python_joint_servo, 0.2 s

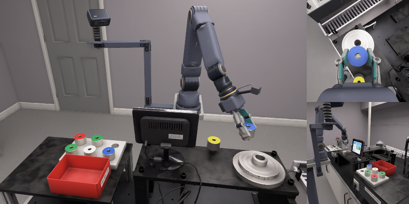R joints -12 4 4 126 54 31 95, 472 201 150, 33 53 -78, 85 -53 0, 49. Camera 1149 -33 565, -89 -13 -43, -14 99 -1
arm.servo_j([-0.212, 0.078, 0.063, 2.195, 0.942, 0.540, 1.651])
arm.gripper.move(0.049)

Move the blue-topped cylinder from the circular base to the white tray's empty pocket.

arm.servo_j([-0.150, -0.056, 0.008, 2.312, 0.916, 0.577, 1.650])
arm.gripper.move(0.036)
